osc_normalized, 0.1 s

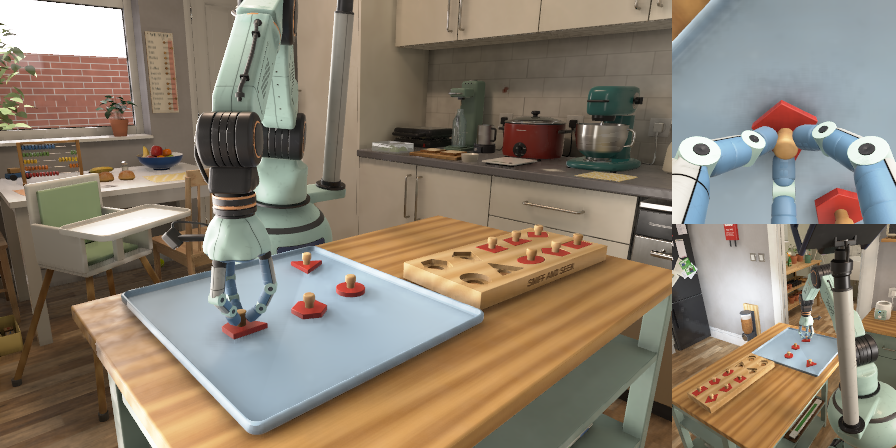R 429 -354 915, 0 0 -100, -41 91 0, 13, tips 0 -14 146, 14 8 146, -12 7 146. Base. Camera 1022 -637 1224, -76 59 -26, 61 79 0

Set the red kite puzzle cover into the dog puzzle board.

[0.004, 0.005, 0.044, 0.000, 0.000, 0.000, 0.99, 0.000, 0.000, 0.000, 0.000, 0.000, 0.000, 0.000, 0.000, 0.000, 0.000, 0.000, 0.000]
